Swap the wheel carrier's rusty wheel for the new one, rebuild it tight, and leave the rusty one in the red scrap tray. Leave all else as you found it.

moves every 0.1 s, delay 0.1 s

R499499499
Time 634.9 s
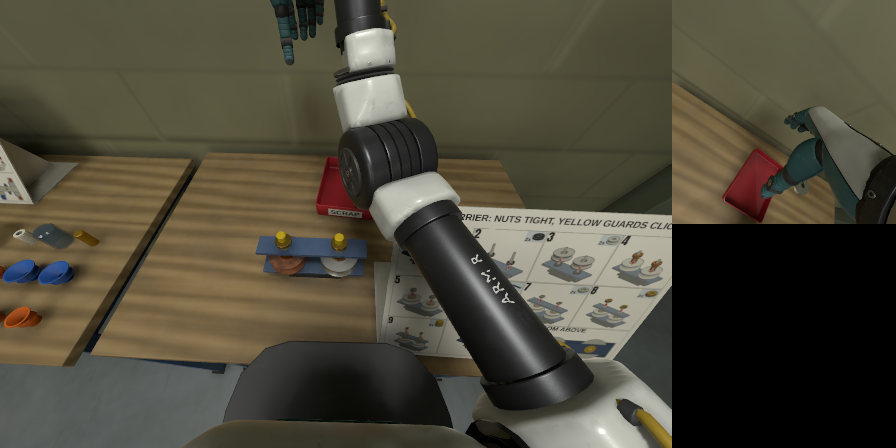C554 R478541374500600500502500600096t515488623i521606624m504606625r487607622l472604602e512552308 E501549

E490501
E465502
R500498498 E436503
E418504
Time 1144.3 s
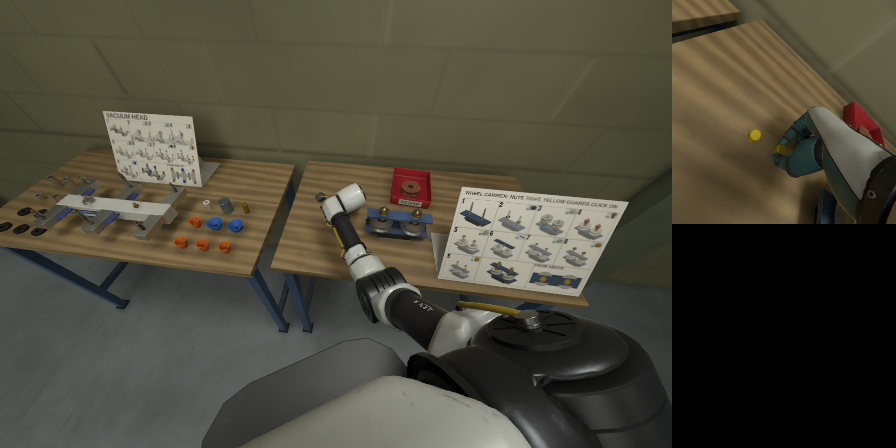C550 R507674405499600500510500600004t515533624i516560626m507544568r490540559l479540554e522622302 E478550

Rm500500497l500501498
hold
R500497498m500500497r500501499
R500488498500500499500
R500478497
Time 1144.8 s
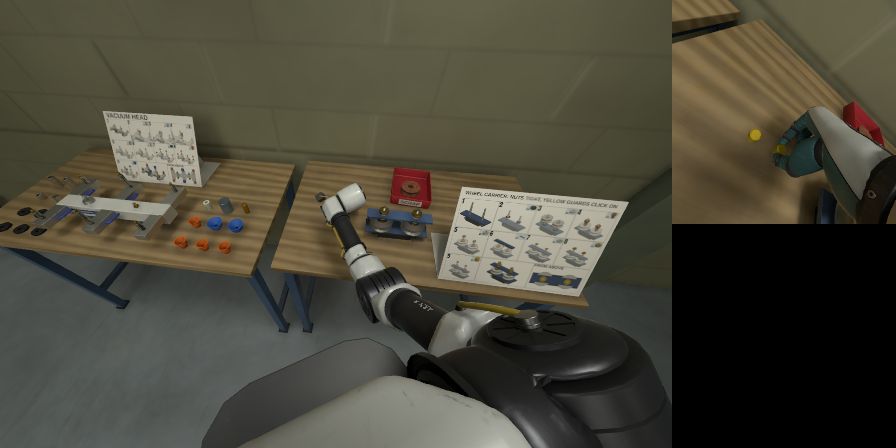C550 R507674405499600500510500600004t515533624i516560626m507544565r490541557l478541552e522622302 E478550

R501471496m500501499r499501499l500501499
R503470495
R505468495
R507467493
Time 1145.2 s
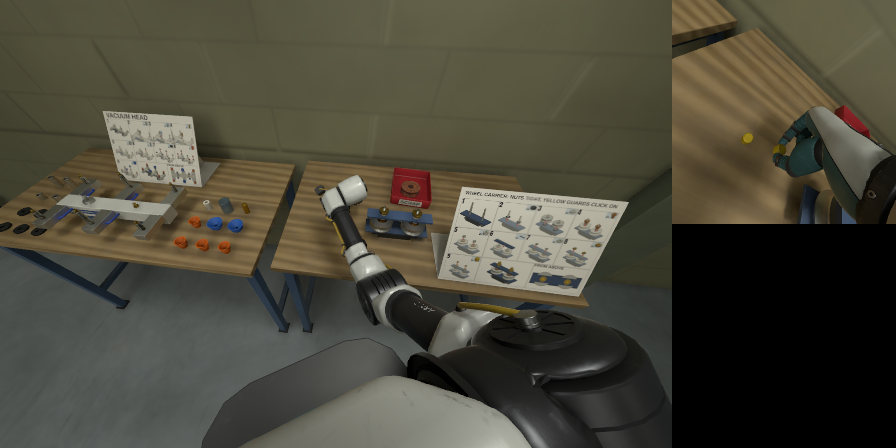C550 R508664404500600500510500600005t515533624i516560626m507545562r490542556l478542551e522623301 E478550

R511467491
R515466489
R519467489
R523469489500501500500
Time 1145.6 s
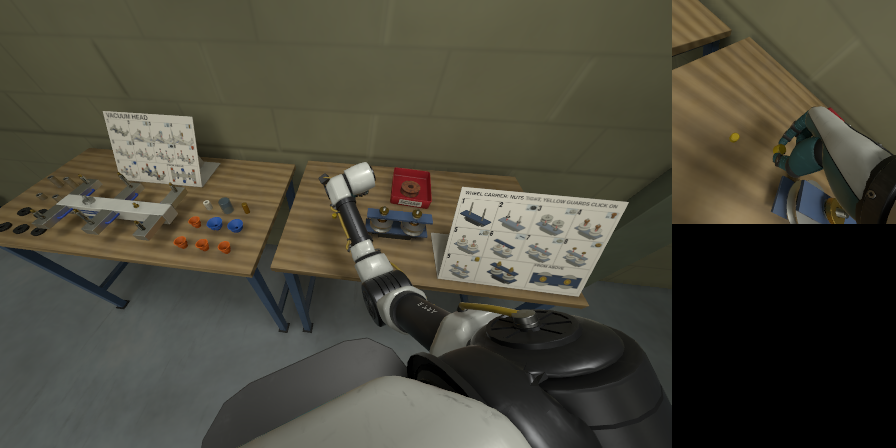C550 R513650401500600500510500600005t515533624i516560626m507545562r490542556l478542551e526624301 E478550

R526473488
R529477487
R532480486
R534484486499501500500
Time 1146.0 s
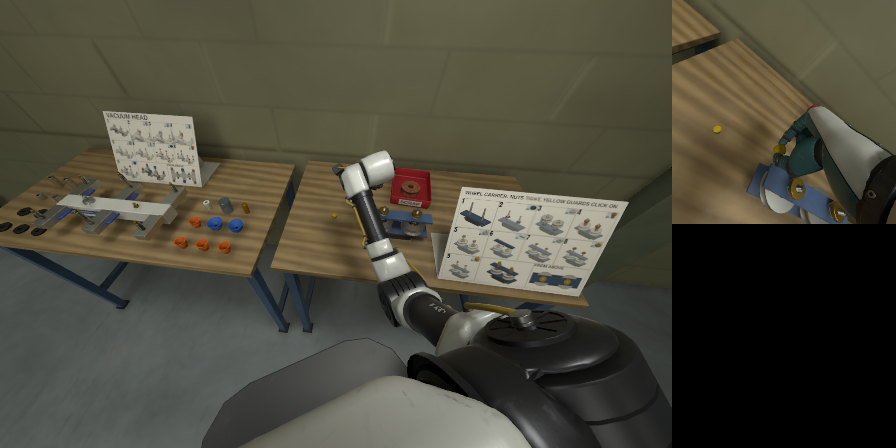C550 R524640396500600501511499599005t515533624i516560626m507545562r490542556l478542551e535625300 E478550

R534488486
R534492486500501500500
R534496486
R534498488
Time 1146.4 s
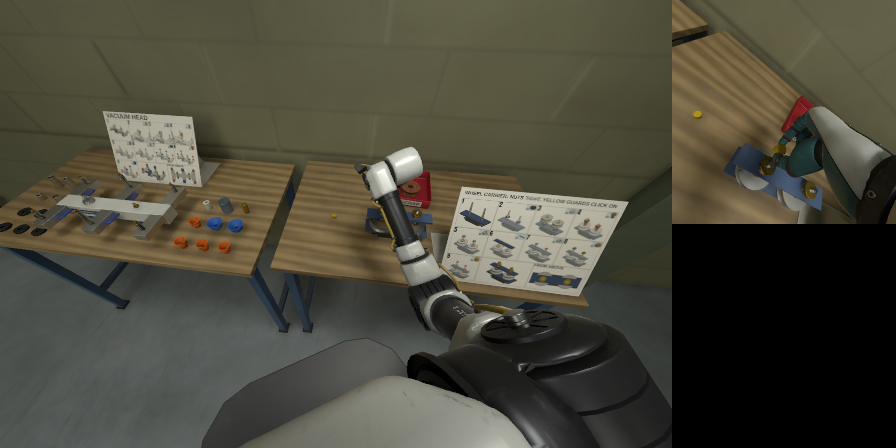C550 R538635391500600500512500599005t515533624i516560626m507545562r490542556l478542551e552625298 E478550

R533500489
R532501489500501500500
R530503490
R528503491
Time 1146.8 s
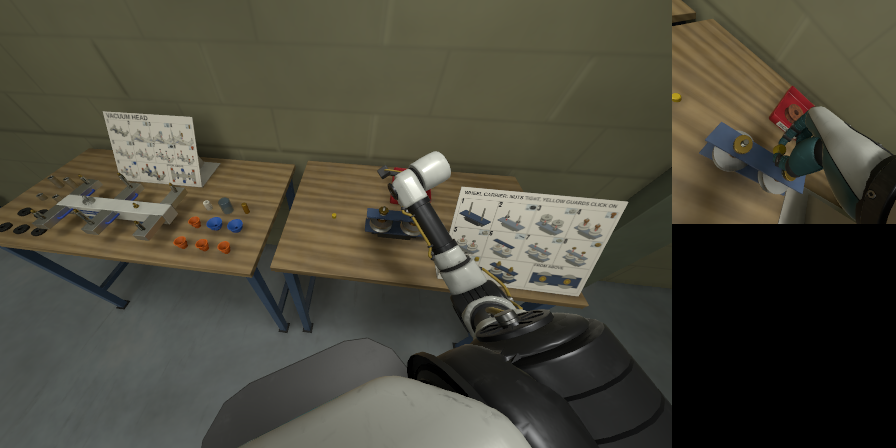C550 R552636387500600500513500599005t515533624i516560626m507545562r490542556l478542551e573620293 E478550

R525503492
R522502493
R513501496
hold
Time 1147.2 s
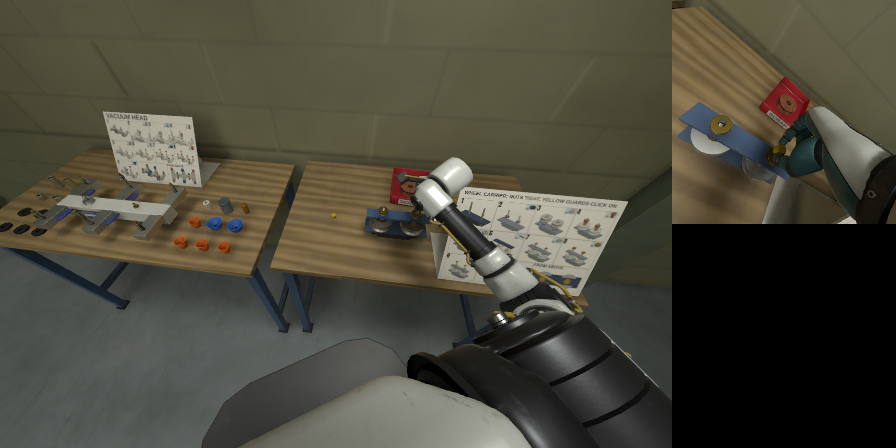C550 R563638384500600500513500599005t515533624i516560626m507545562r490542556l478542551e591609287 E478550

hold
hold
hold
hold
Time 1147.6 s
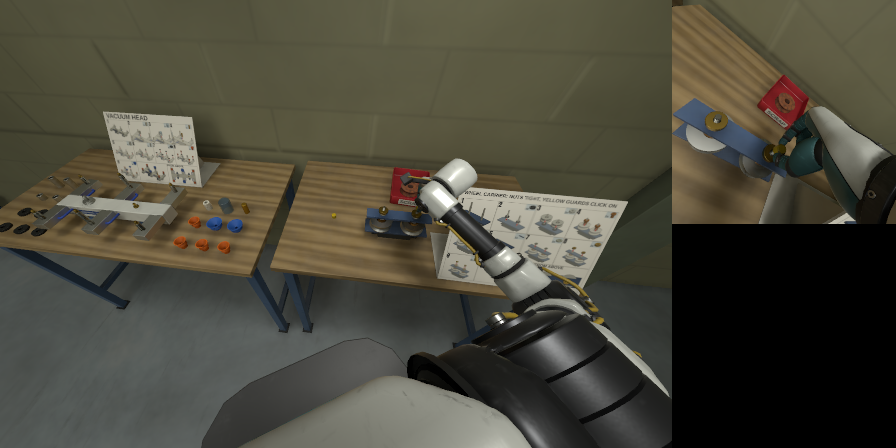C550 R564638383500600500513500599005t515533624i516560626m507545562r490542556l478542551e593608286 E478550

hold
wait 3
R498499500
hold
hold
